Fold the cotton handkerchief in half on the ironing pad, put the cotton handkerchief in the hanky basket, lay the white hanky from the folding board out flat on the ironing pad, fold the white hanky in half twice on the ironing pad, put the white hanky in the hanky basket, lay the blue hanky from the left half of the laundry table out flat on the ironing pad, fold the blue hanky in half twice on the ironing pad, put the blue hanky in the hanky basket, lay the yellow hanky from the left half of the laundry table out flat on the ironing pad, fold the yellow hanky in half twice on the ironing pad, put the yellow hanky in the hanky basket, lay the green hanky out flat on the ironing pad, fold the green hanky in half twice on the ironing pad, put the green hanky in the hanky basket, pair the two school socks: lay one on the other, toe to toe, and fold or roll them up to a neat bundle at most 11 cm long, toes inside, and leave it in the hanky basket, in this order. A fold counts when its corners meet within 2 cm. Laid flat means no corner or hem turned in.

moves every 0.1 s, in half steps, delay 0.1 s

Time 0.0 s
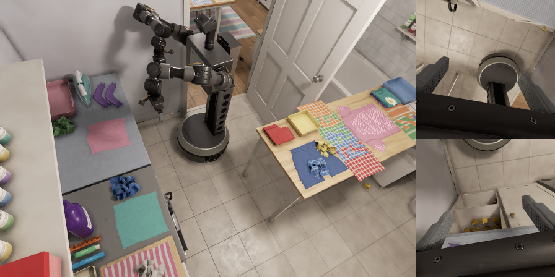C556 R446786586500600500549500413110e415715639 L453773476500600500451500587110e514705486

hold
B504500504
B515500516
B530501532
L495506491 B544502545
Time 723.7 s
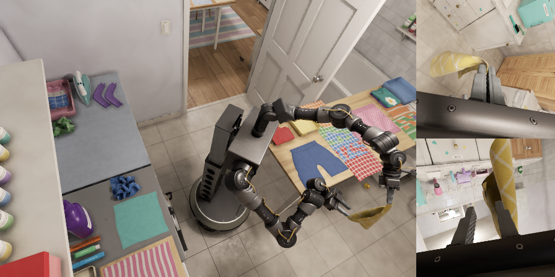C556 R712785338579528446556500583032e631808315 L734742336514568428445445437002e693714439

hold
hold
hold
hold
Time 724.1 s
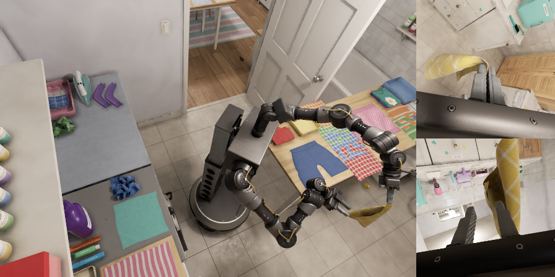C556 R712785338579528446556500583032e631808314 L734742336514568428445445437002e693714439

hold
hold
hold
hold
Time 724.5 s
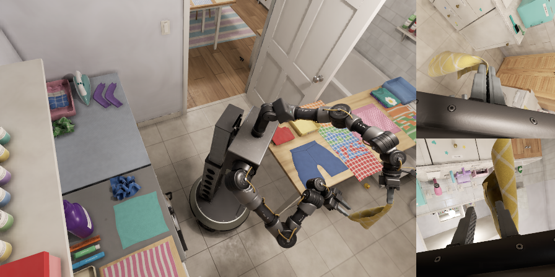C556 R712785338579528446556500583032e631808314 L734742336514568428445445437002e693714439

hold
hold
hold
hold
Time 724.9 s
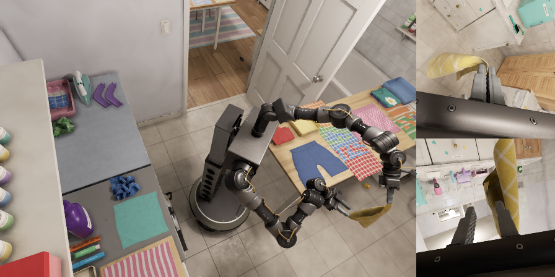C556 R712785338579528446556500583032e631808314 L734742336514568428445445437002e693714439

hold
hold
hold
hold
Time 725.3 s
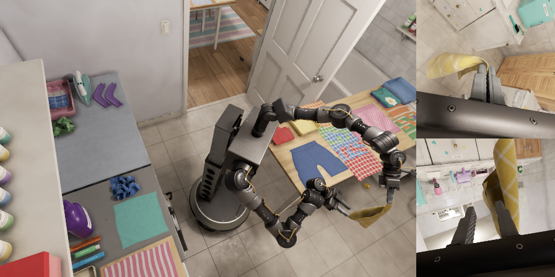C556 R712785338579528446556500583032e631808314 L734742336514568428445445437002e693714439

hold
hold
hold
hold
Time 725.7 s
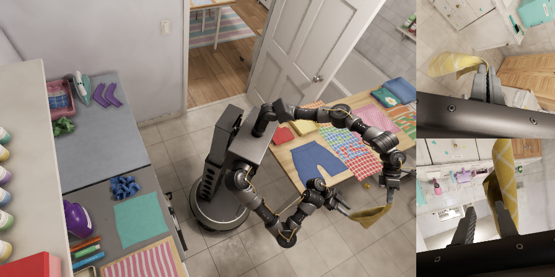C556 R712785338579528446556500583032e631808314 L734742336514568428445445437002e693714439

hold
hold
hold
hold
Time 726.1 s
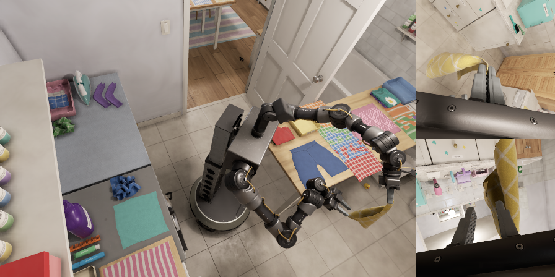C556 R712785338579528446556500583032e631808314 L734742336514568428445445437002e693714439

hold
hold
hold
hold
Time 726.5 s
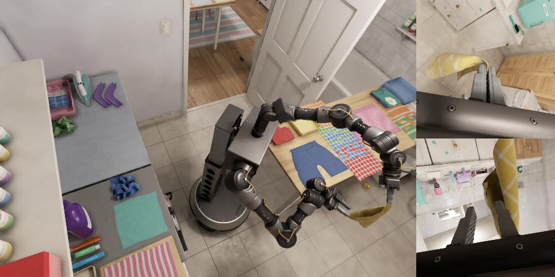C556 R712785338579528446556500583032e631808314 L734742336514568428445445437002e693714439

hold
hold
hold
hold
hold
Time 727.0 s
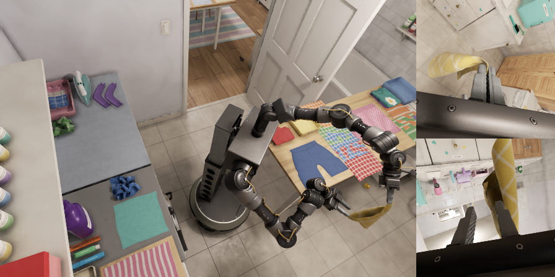C556 R712785338579528446556500583032e631808314 L734742336514568428445445437002e693714439

hold
hold
hold
hold
R504500496
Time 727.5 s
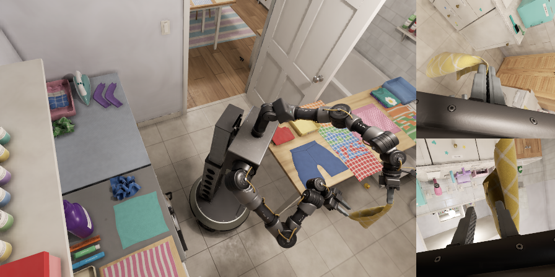C556 R712785338579528446556500583032e631808314 L734742336514568428445445437002e693714439

R511502493
R515506488
R520508484
R522508484
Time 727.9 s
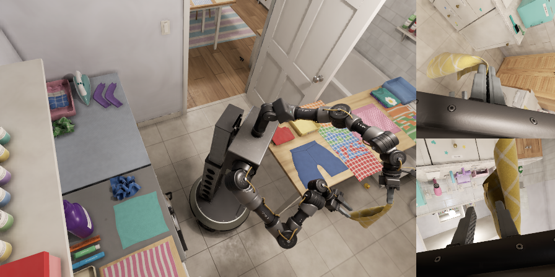C556 R715786336579528446556500583032e630807313 L734742337514568428445445437002e693714439

R524508484
R524508484
R524506484
R522508486
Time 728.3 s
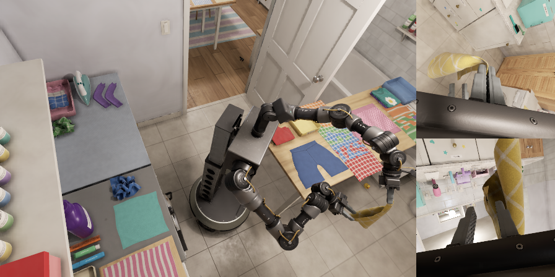C556 R720788333579527446557500582032e630804311 L734742336514568428445445437002e693714439

R518506486500500500494
R513504489
R509502493
R504502498
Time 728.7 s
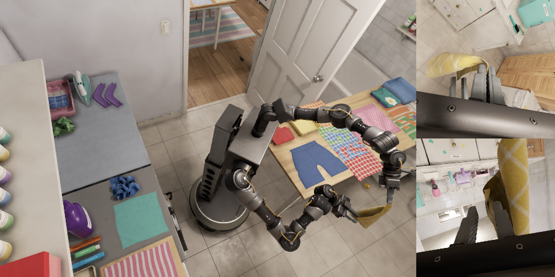C556 R723789330579527446557500582026e630800309 L734742336514568428445445437002e693714439

hold
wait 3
R502500498500500500496
R506502497
R507502495500500500495
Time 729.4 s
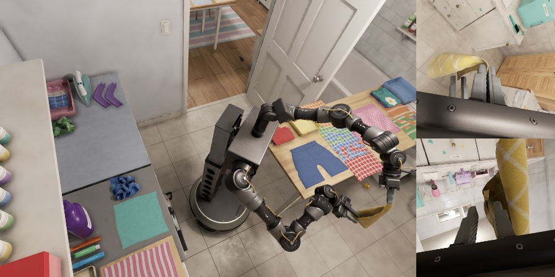C556 R724789330579528446557500582022e630800309 L734742336514568428445445437002e693714439

R507502495500500500496
hold
hold
hold
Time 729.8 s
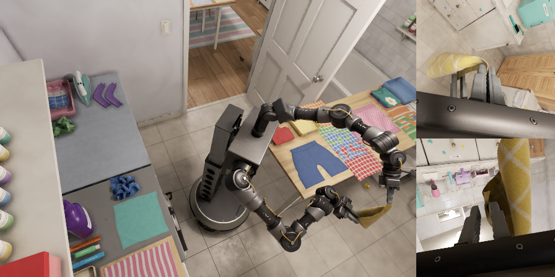C556 R725789329579528446557500582018e630799308 L734742336514568428445445437002e693714439

R500500502500500500495
hold
R500500500500500500496
hold
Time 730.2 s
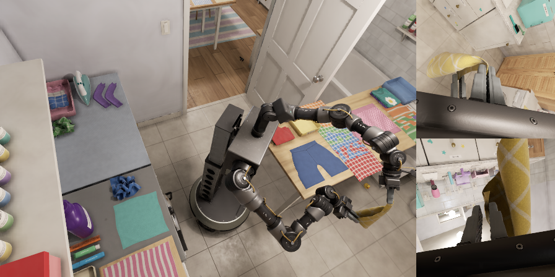C556 R725790329579528446557500582007e631799308 L734742336514568428445445437002e693714439

R498500500500500500497
hold
R500500500500500500497
hold
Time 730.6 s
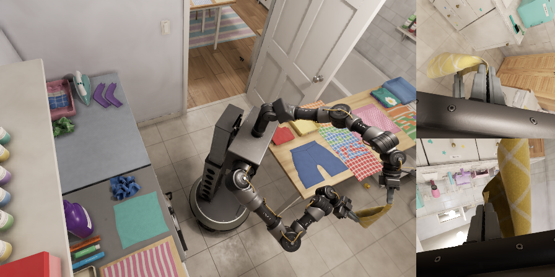C556 R725790329579528446557500582002e630799308 L734742336514568428445445437002e693714439

hold
R500500500500500500504
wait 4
R494498499500492500500 L498500504500504496500
R486496497500482500500 L497502510503508492500
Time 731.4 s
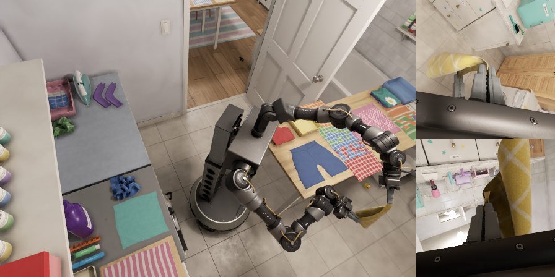C556 R725790329580528447555500583002e630799308 L734742337514568428444446438002e694714440

R481494494500474498500 L495504513503512488500
R479494494500468498500 L492506517506516485500
R477492493498464496500 L494506517506518483500
R475492493498464496500 L496506520506518481500
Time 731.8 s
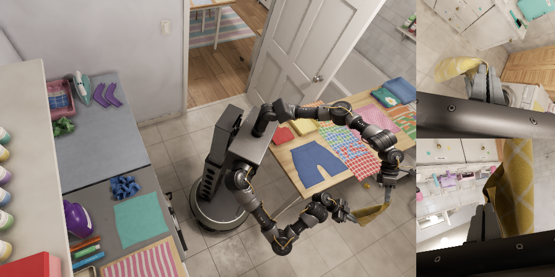C556 R721789328589527463539500592002e623807306 L733743339513569429434453442002e695713443

R473490491498464496500 L494506519506518483500
R473494491500464498500e479536510 L494506521506518483500
R475494491500466500500e478506483 L494506521508518481500
R476494495500466502500e473486467 L496508522508518481500
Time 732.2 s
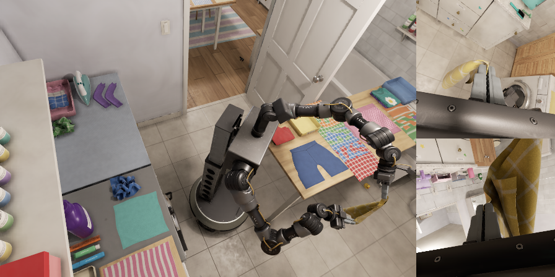C556 R716787326596524486514500599002e615819308 L732744343514570430421465449002e697712448

R478490496500464504500e472474459 L496508522508518481500
R480490498500464504500 L495510524508520481500
R482490500499464506500 L497512526508520481500
R480490500497464508500 L499512526508522479500
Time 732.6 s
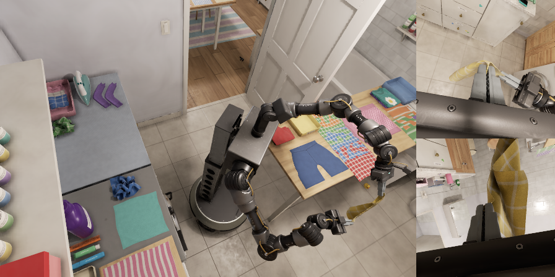C556 R711786326596527510490501599002e610815301 L731746348514572432411479459002e697709453

R480488500497464508500e482456460 L499512526508522479500
R480488502497464506500e475450455 L499512526508520479500
R480486502497466508500e477442455 L497512528508522479500
R478484500493468509500e484434460 L497512528510522479500
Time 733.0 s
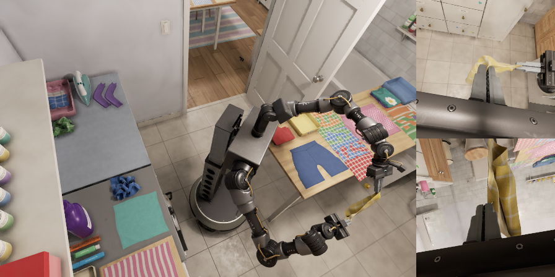C556 R707783326588533535462501593002e605803291 L731749354515574434403497474002e698708459

R480484502485474510500e490428465 L499516528513522477500
R481484504477480510500e495422469 L497518526515522477500
R483484504471488511500e503416476 L497516526515520477500e487480511
R484482502469492511500e506412481 L497516524515520477500e485480508
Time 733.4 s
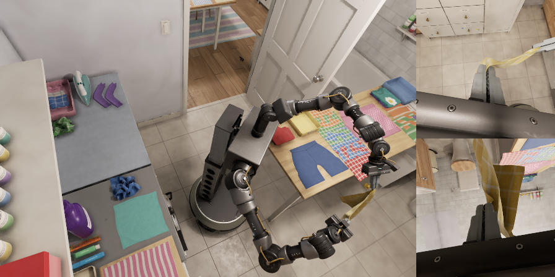C556 R703780326580542543449509586002e604792286 L731752359517577438401513488002e697706462

R483480504467494510500e509410487 L499516524515520475500
R486480502467494510500e513412493 L500518522517520478500
R488480503464494512500e514410500 L500518522517518478500
R488482503466496512500e514410503 L500518520517518478500e492490503
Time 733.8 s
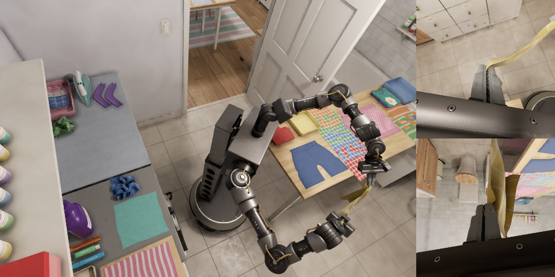C556 R700776327573559533444526578002e606770283 L731756364523580444405531506002e694701463

R490484503466498512500e515412510 L498516518516518480500e486486498
R492486503466500512500e518412516 L498514516516516482500
R494486503466502514500e520408522 L498514514516514482500
R494486501468504517500e519400530 L499514512516512484500
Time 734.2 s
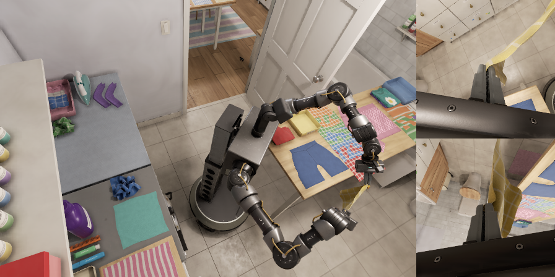C556 R698773327568571520441537571002e608756284 L731759367527582450411541520002e692699463

R496486502468506517500e518394538 L499512512518512484500
R496486502468506517500e515394544 L499512512518512486500
R496486502468506517500e514396552 L499512510516510486500
R496488502470506517500e516404560 L499512510516510486500e490498485
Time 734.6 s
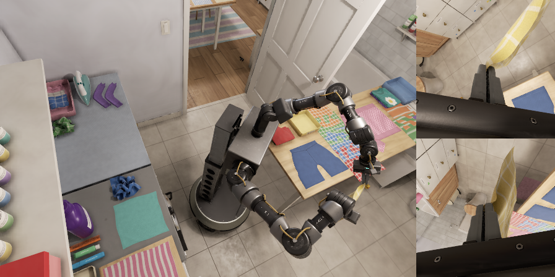C556 R697770328559581500438545564002e612735291 L731762369532584457418548533002e688697460

R498486502468506517500e517408568 L499512510518512484500e496502485
R498484502468506517500e518414572 L499512510518512484500
R496486502472506515500e518426572 L499512510516510486500
R496488502474504513500e515440568 L497510508513508487500
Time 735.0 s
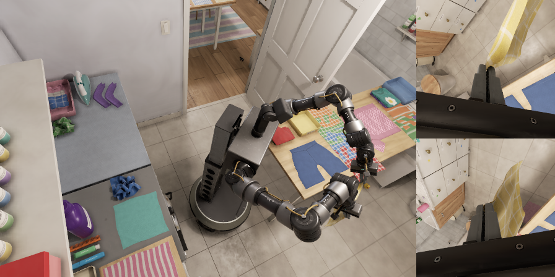C556 R697768328549585480435551556002e615716304 L731764371539585464427552545002e686696457

R496490500481504510500e512456556 L497506506511506491500
R498492500487502507500e510472539 L500504502507506495500
R500496500494502503500
R500498500496500502500 L500502500
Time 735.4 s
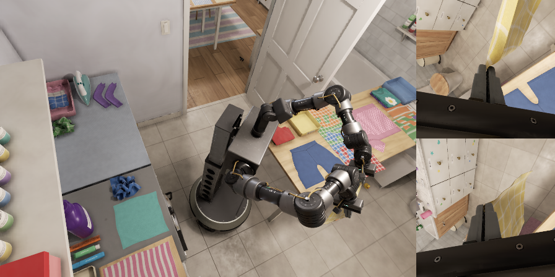C556 R696766328542585468433553552002e618707315 L730766372542585468432553551002e684695454

hold
hold
hold
hold
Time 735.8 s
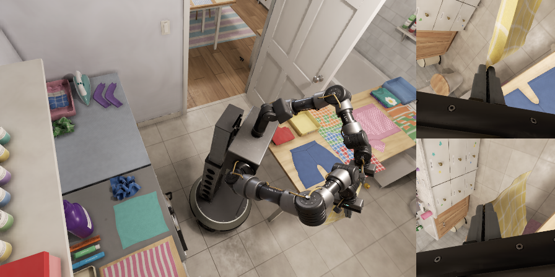C556 R696766328542585467433553551002e618706317 L730766372542585468432553551002e684695455

hold
hold
hold
hold
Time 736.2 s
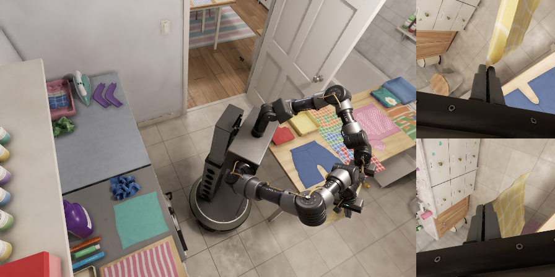C556 R696766328542585467433553551002e618706317 L730766372542585468432553551002e684695455

hold
hold
hold
hold
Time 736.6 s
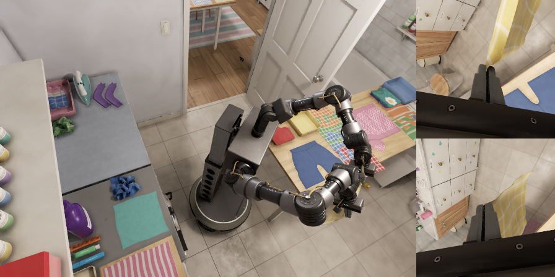C556 R696766328542585468433553551002e618706317 L730766372542585468432553551002e684695455

hold
hold
hold
hold
B497500497
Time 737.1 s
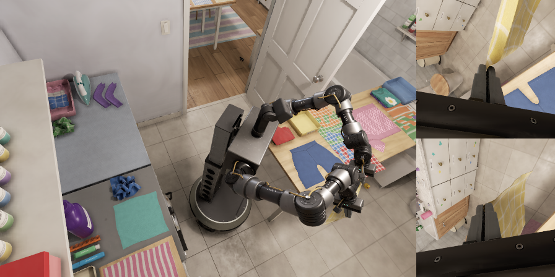C556 R696766328542585468433553551002e618706317 L730766372542585468432553551002e684695455

B491500491
B484500483
L494496501500500498500 B477501476
R492496501 L492496499 B470501469
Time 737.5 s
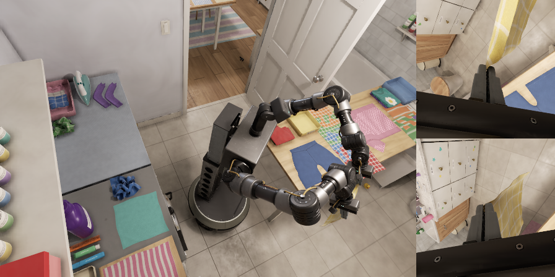C556 R689766326541585466434553554002e612706318 L724766369540585466434553554002e681695454

R494498500 B464501464
B458502458
R496498502 B452502452
B447502448
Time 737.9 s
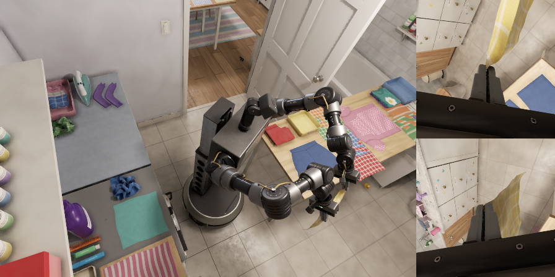C556 R661766322536585461441553561002e586706322 L701766361536585462441553561002e670695450

L496496502 B442503442
B439504437
R496498501 L496498501 B435504434
B431504432
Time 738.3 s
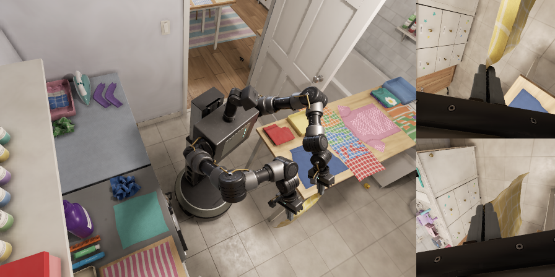C556 R618766324529585456453553571002e546706337 L664766354529585456453553571002e651695448

B430504431
R501498504500502500500 L501498504 B429505428
B428505426
B428505429
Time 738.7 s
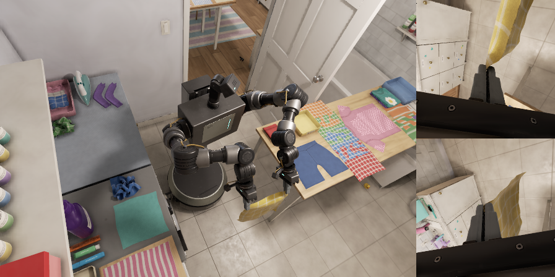C556 R561766338517585450472553580002e490706372 L614766356518585450472553580002e621695451

B428505429
B430505430
B432505432
B435504436
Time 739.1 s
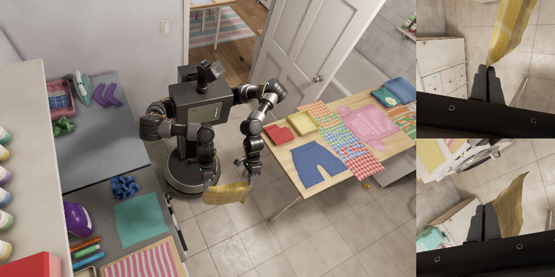C556 R521766359508585447488553584002e461706400 L576766367508585448488553584002e603695457

B437504438
B442504443
L503500500 B447503448
R504500498 B452503454
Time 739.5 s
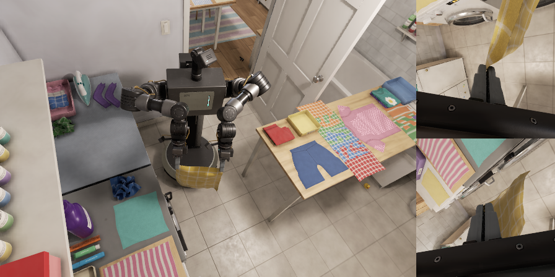C556 R483766389497585447505553584002e430706447 L538766386497585447505553585002e581695470

L505502497 B457502458
B463502464
B470502470
B476501476
